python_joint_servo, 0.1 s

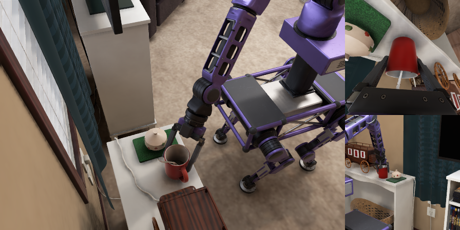R joints -11 64 13 79 12 2 -33, 686 275 59, 49 34 -80, -56 83 0, 78. Torso joints 55. Camera 858 697 825, -22 -60 -76, -94 34 0
arm.servo_j([-0.189, 1.120, 0.235, 1.384, 0.210, 0.041, -0.579])
arm.gripper.move(0.078)
torso.move(0.055)

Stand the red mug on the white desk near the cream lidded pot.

arm.servo_j([-0.189, 1.121, 0.235, 1.383, 0.210, 0.042, -0.578])
arm.gripper.move(0.080)
